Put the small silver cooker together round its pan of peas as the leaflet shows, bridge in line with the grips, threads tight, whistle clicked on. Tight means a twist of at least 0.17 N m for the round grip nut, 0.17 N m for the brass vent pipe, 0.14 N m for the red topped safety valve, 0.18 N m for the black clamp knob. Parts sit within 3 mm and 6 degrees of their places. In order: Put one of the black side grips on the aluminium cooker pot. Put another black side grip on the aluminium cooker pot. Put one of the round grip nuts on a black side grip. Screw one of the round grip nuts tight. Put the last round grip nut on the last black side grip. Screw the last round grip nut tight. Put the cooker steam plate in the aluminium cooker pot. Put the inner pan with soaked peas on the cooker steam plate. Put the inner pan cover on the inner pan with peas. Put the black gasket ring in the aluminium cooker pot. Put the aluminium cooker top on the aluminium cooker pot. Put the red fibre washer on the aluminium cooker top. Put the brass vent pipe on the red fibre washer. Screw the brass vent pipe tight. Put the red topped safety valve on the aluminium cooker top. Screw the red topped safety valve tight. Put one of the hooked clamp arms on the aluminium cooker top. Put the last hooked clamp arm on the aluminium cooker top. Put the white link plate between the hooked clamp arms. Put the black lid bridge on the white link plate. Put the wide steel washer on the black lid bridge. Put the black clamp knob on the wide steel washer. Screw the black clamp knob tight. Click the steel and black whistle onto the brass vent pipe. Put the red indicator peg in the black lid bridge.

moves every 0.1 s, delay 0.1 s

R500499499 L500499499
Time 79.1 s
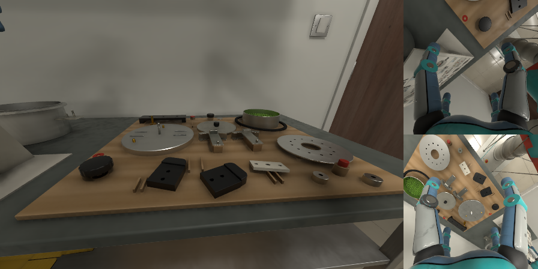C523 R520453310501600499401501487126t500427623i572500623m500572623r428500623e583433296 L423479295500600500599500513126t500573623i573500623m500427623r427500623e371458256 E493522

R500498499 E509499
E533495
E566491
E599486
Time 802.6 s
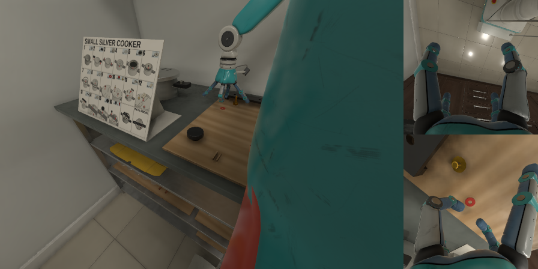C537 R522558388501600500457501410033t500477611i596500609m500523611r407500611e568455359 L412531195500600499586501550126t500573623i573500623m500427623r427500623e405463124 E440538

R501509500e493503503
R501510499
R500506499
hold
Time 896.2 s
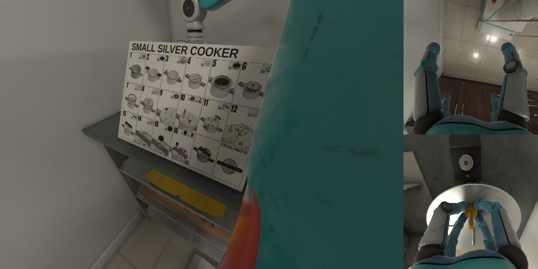C539 R495541399500600500598500521022t500484623i517500623m500519624r482500624e550461361 L413534192500600499587501550126t500573623i573500623m500427623r427500623e405466122 E440538

Rt500495500i505500500m500503499r496500500
Ri503500500r498500500
Rm500501499
hold
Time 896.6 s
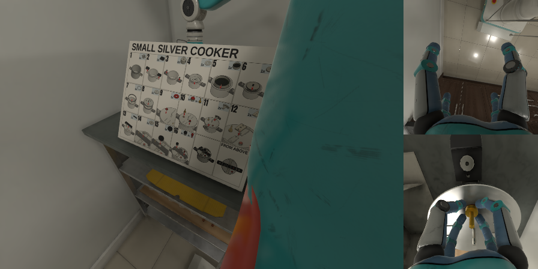C539 R494540399499600500598501521030t500479623i521500623m500522624r478500624e550461361 L413534192500600499587501550126t500573623i573500623m500427623r427500623e405466122 E440538

hold
Rm500499500
hold
R502498500
hold
hold
R501499500
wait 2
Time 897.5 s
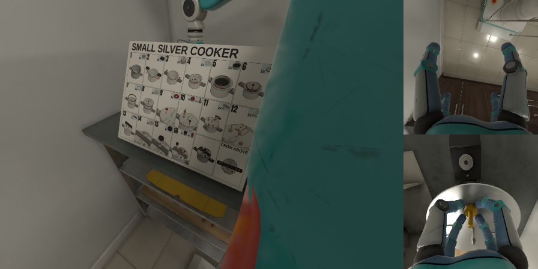C539 R495540399500600500598500522030t500478623i521500623m500521623r478500624e551461361 L413534192500600499587501550126t500573623i573500623m500427623r427500623e405466122 E440538

R500498499500478501500
R500498499500456501500e500498500
R501498500500448500500
R500497500500447500500
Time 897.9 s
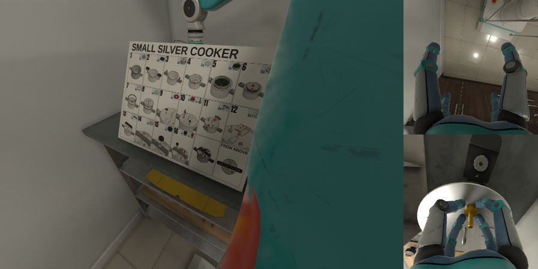C539 R495541399499600499580501559030t500478623i521500623m500521623r478500624e551461361 L413534192499600499587501550126t500573623i573500623m500427623r427500623e405466122 E440538

R501499500500447500500
R501498500500446501500
R501498500500446500500
R500498499500447500500e499499500
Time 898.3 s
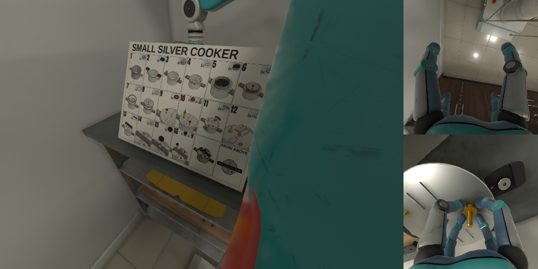C539 R495541400499600499513501599030t500478623i521500623m500521623r478500624e551462361 L413535192500600499587501550126t500573623i573500623m500427623r427500623e405466122 E440538

R500499499500447500500
R501499499500447501500
R501499500500447500500
R501498500500447500500
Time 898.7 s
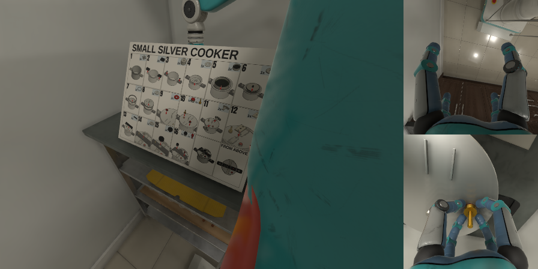C539 R495541399500600499438501579030t500478623i521500623m500521623r478500624e552463361 L413535192500600499587501550126t500573623i573500623m500427623r427500623e405466122 E440538

R500498500500446500500
R500498500500447500500e499499500
R501498499500447500500
R501497499500446500500
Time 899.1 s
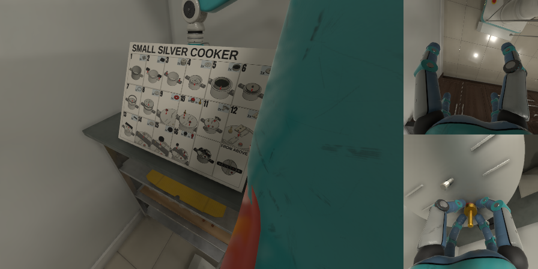C539 R494541399501600499401501511030t500478623i521500623m500521623r478500624e552464361 L413535192500600499587501550126t500573623i573500623m500427623r427500623e405466122 E440538

R501498500500446500500
R501499500500447500500
R500499500500447500500
R500499500500447500500e498499500
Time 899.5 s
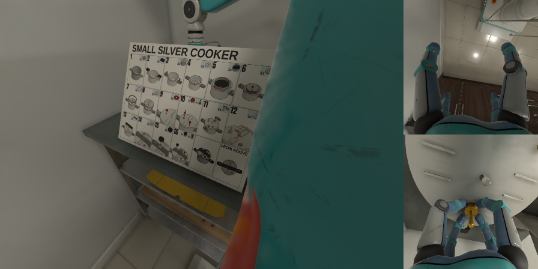C537 R497544402501600500424501435030t500478623i521500623m500521623r478500624e555467365 L419538194500600499586501551126t500573623i573500623m500427623r427500623e412469124 E440538

R500498500500447500500
R500497499500447500500
R501497499500447500500
R501498500499450501500
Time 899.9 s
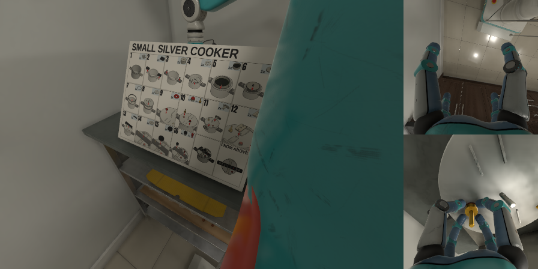C539 R494541399501600501492501400030t500478623i521500623m500521623r478500624e552464361 L413534192500600499587501550126t500573623i573500623m500427623r427500623e405466122 E440538

R501498500500469500500
R500498499500489500500
hold
R501498500
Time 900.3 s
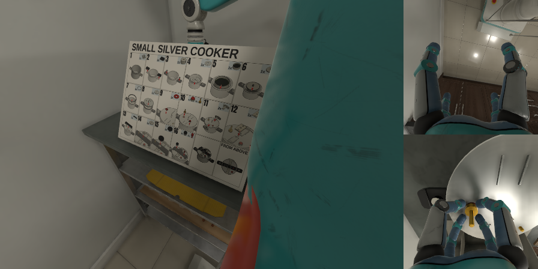C539 R495540399501600501530500405030t500478623i521500623m500521623r478500624e552465361 L413534192500600499587501550126t500573623i573500623m500427623r427500623e405466122 E440538

Rt500504500i496500500m500495500r505500500
Rt500505500i495500500r506500500
Rt500505500i495500500m500494500r506500500
Rt500505500i495500500m500494500r507500500
Rt500505500i500500499m500499500r504500500
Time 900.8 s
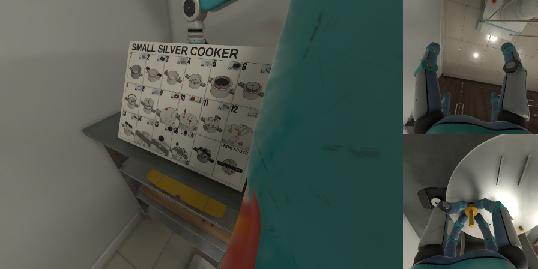C539 R495540399501600501530500405023t500483623i518500624m500518624r483500624e552465361 L413534192500600499587501550126t500573623i573500623m500427623r427500623e405466122 E440538

Rt500505498i492500497m500491496r509500496
Rt500509494i484500492m500484491r516500491
Rt500513492i478500489m500478487r521500487
Ri480500489
Rr519500488
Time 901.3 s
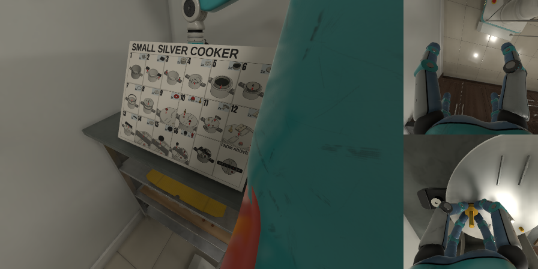C539 R495541399501600501530500405018t500485623i517500623m500516623r486500623e552465361 L413534192500600499587501550126t500573623i573500623m500427623r427500623e405466122 E440538

Rm500480489
Rr518500489
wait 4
R500496499
hold
hold
hold
R500497499500505500500
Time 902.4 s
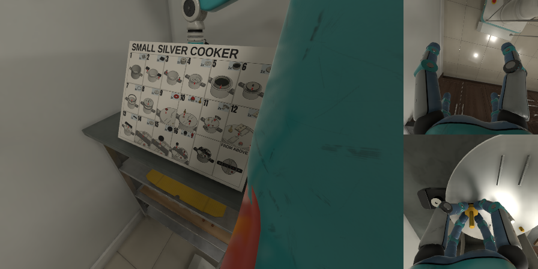C539 R495541399501600501530500404018t500485622i516500623m500516623r486500623e552465361 L413534192500600499587501550126t500573623i573500623m500427623r427500623e405466122 E440538

R500497499500510500500
R500497499500516500500
R500497500500521500500
R500497500500523500500
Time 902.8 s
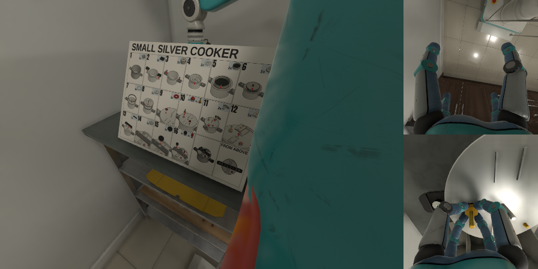C539 R495541399501600501516500401018t500485622i516500623m500516623r486500623e552465361 L413534192500600499587501550126t500573623i573500623m500427623r427500623e405466122 E440538

R500497500500523500500e498496500
R500498500500523500500
R500497500500523500500m501481489
R500497500500523500500m501481489
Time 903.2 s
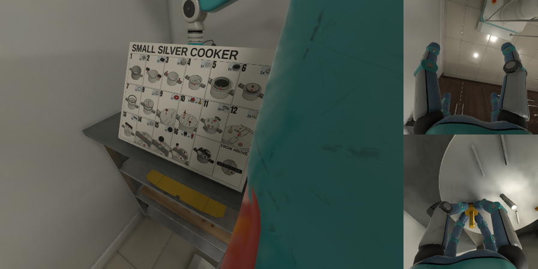C539 R494541399501600500481500402018t500485622i516500623m500516623r486500623e552465361 L413535192499600499587501550126t500573623i573500623m500427623r427500623e405466122 E440538

R500496500500523500500m501481489
R500497500501523500500m501481489r518500490
R501497499501523500500m502481489
R501497499500523500500m502481489
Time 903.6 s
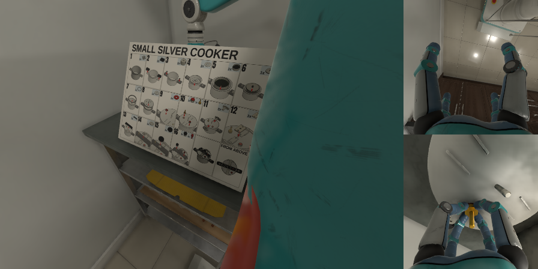C539 R494541399502600500449501414017t500485623i516500623m500516623r486500623e552465361 L413535192500600499587501550126t500573623i573500623m500427623r427500623e405466122 E440538

R501497499500523500500i480500489m502481490
R501497499500523500500m502481490
R501497500500523500500m502481490
R501497500500523500500m502481490
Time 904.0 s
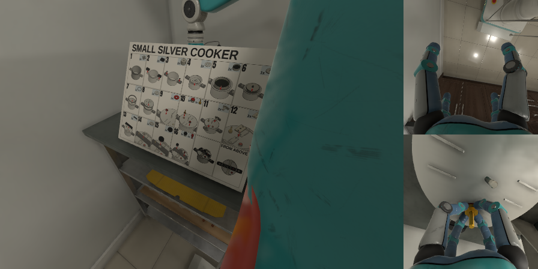C539 R494541399502600500423501437017t500485623i516500623m500516623r486500623e552465361 L413535192500600499587501550126t500573623i573500623m500427623r427500623e405466122 E440538

R501497499500523500500m502481489
R501497499500523500500m502481489e498496500
R501497499500523500500m502481489
R501496499500523500500m502481490
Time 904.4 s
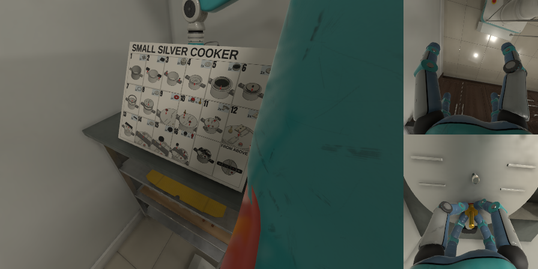C539 R495541399501600499406501467017t500485623i516500623m500516623r486500623e552464361 L413535192500600499587501550126t500573623i573500623m500427623r427500623e405466122 E440538

R501496500500523500500m502481490
R501497499500523500500m502481490
R501498499500523500500m502481490
R501498499500523500500m502481489
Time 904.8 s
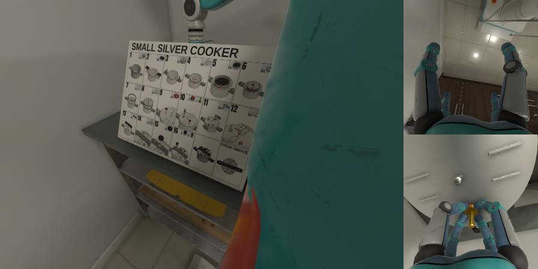C539 R495540399501600499400501501017t500485623i516500623m500516623r486500623e552463361 L413534192499600499587501550126t500573623i573500623m500427623r427500623e405466122 E440538

R501497499500523500500m502481489
R500497499500523500500m502481489
R500497499500523500500m502481489
R500497499500523500500m503481490
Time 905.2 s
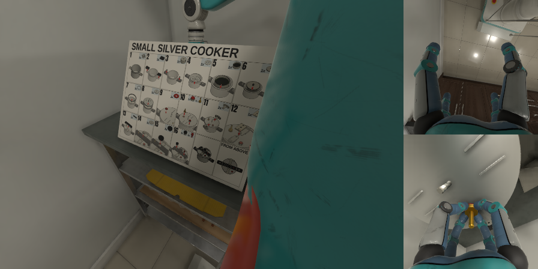C539 R495540399501600498407501536017t500485623i516500623m500515623r486500623e552463361 L413534192500600499587501550126t500573623i573500623m500427623r427500623e405466122 E440538

R501497499500523500500m503481490
R501497499500523500500m503481490r518500490
R501497499500523500500m503481490e498495500
R500497499500523500500m503481490
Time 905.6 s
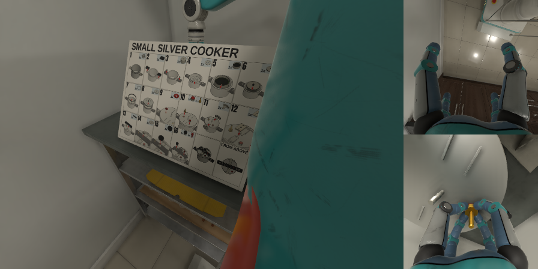C539 R495540399500600498424501565017t500485623i516500623m500516623r486500623e552463361 L413534192500600499587501550126t500573623i573500623m500427623r427500623e405466122 E440538

R500496499501523500500m503481489
R500497499500523500500m503481490
R500496499500523500500m503481490
R500496499500523500500t501512493m503481490
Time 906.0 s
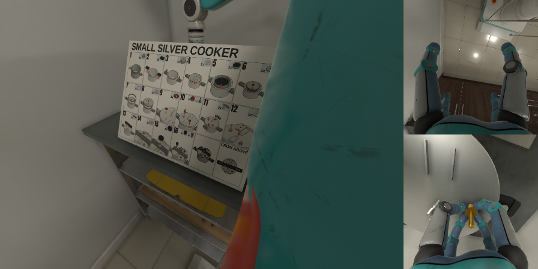C539 R495540399500600498451501587017t500485623i516500623m500515623r486500623e552462361 L413534192500600499587501550126t500573623i573500623m500427623r427500623e405466122 E440538

R500496500500523500500t501512493m503481490
R501497500500523500500t501512493m503481490
R500497499500523500500m503481490
R500497499500523500500m503481490
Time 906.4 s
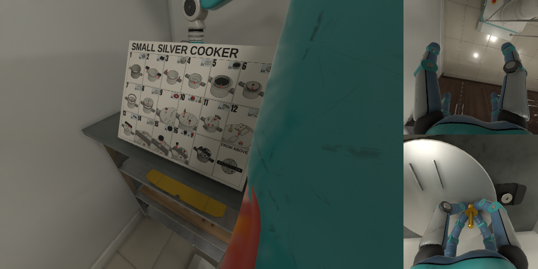C539 R495540399499600499484501599017t500485622i516500623m500516623r486500623e552462361 L413534192500600499587501550126t500573623i573500623m500427623r427500623e405466122 E440538

R500497499500523500500m503481490
R500497499500523500500m503481490
R501497499500523500500m503481490
R501497499500523500500m503481490
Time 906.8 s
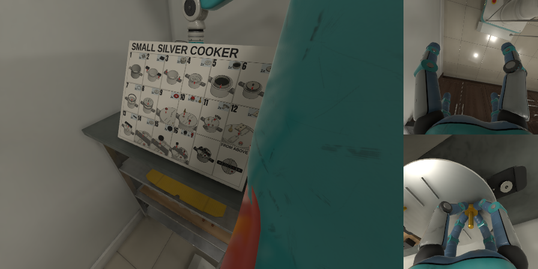C539 R495540399499600499519501598017t500485622i516500623m500516623r486500623e552462361 L413534192500600499587501550126t500573623i573500623m500427623r427500623e405466122 E440538

R501497499500523500500m503481490
R500497500500523499500m503481490e496496500
R500497500500523499500t501512494m503481490
R500497499500523500500t501512494m503481490
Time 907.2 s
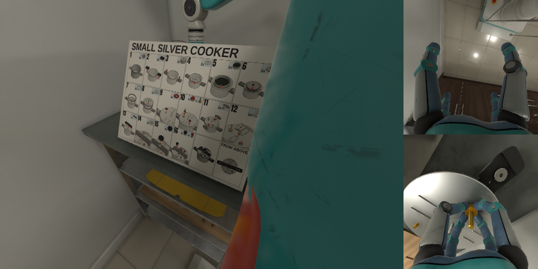C539 R495540399499600499551501586017t500485622i516500623m500516623r486500623e551461361 L413534192499600499587501550126t500573623i573500623m500427623r427500623e405466122 E440538

R500497499500523500500t501512494m503481490
R500496499500523500500m503481490
R500496500500523500500m503481490
R500496500500523500500m503481490
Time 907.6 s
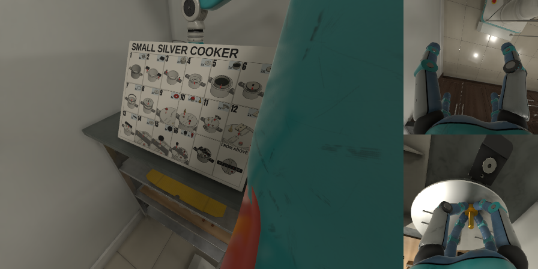C539 R495540399499600500578501563017t500485622i516500623m500516623r486500623e551461361 L413534192500600499587501550126t500573623i573500623m500427623r427500623e405466122 E440538

R500497499500523500500m503481490
R500497499500523500500m503481490
R500497499500521500500m503481489
R500497499500513500500m503481489
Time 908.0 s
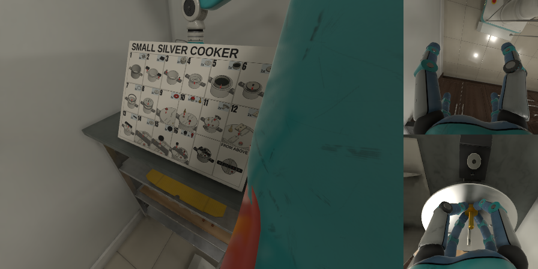C539 R495540399499600500594501533017t500485622i516500623m500516623r486500623e551461361 L413534192500600499587501550126t500573623i573500623m500427623r427500623e405466122 E440538

R500497499500505500500t501512494m503481489
Rt501512494m503481489
Rt501512494m503481490
Ri480500489m503481490
